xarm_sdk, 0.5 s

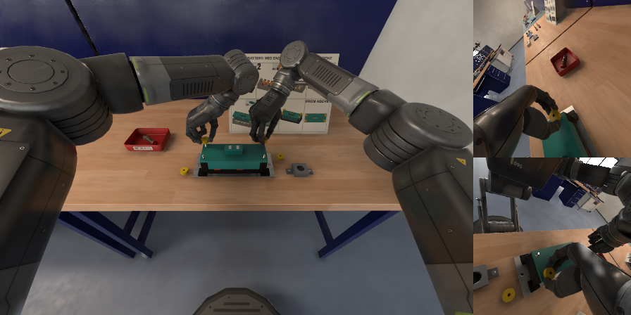R 565 -88 100, 0 0 -100, -64 77 0, 17, tips 15 32 124, 24 63 125, 6 64 125, -10 43 56, -22 42 51. L 561 100 100, 0 0 -100, 3 -100 0, 17, tips 15 -32 124, 24 -64 125, 6 -63 125, -10 -43 56, -22 -42 51. Base. Head 0 36. Camera 166 -1 414, 70 0 -71, 0 -100 0
right.set_servo_cartesian([565.1, -87.9, 100.4, 179.9, -0.1, -140.4])
right.set_gripper_position(149)
right.move_thumb(15.3, 31.9, 124.0)
right.move_index(24.5, 63.4, 125.2)
right.move_middle(6.2, 64.0, 125.0)
right.move_ring(-9.9, 43.0, 55.8)
right.move_little(-22.0, 42.2, 50.8)
left.set_servo_cartesian([560.9, 99.5, 100.3, 180.0, 0.0, 1.7])
left.set_gripper_position(147)
left.move_thumb(15.0, -31.8, 124.4)
left.move_index(23.6, -63.9, 125.4)
left.move_middle(5.6, -63.1, 124.9)
left.move_ring(-10.3, -43.1, 56.0)
left.move_little(-22.0, -41.8, 50.8)
base.move(0.0, 0.0, 0.0)
head.move(0.1, 35.6)

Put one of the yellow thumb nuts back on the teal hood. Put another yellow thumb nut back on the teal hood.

right.set_servo_cartesian([562.9, -83.7, 88.2, 179.6, 0.0, -119.9])
right.set_gripper_position(18)
right.move_thumb(17.8, 51.9, 117.0)
right.move_index(22.5, 53.2, 122.1)
right.move_middle(6.0, 54.7, 121.4)
right.move_ring(-10.0, 43.2, 55.6)
right.move_little(-21.4, 41.4, 51.2)
left.set_servo_cartesian([562.5, 99.7, 87.5, 180.0, -0.3, 22.2])
left.set_gripper_position(18)
left.move_thumb(17.2, -53.6, 116.6)
left.move_index(21.7, -52.0, 121.4)
left.move_middle(5.5, -53.1, 120.9)
left.move_ring(-10.4, -43.4, 55.9)
left.move_little(-21.6, -41.8, 50.7)
